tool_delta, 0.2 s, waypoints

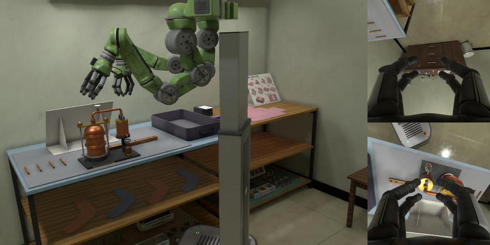R -336 301 1754, 1 100 -4, -65 -2 -76, 30, tips 19 -23 147, 18 23 147, -18 23 147, -18 -23 146. L -389 213 1281, -52 82 -24, 42 0 -91, 45, tips 18 31 146, 18 -31 147, -18 -31 147, -18 31 146. Base. Camera 1454, -1 26 96, 100 4 0

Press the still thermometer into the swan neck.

R499502501500500500499t500499500i500500500m500500500r500500500 L500500501500500500501t500501500i500500500m500500500r500500500 B500500500
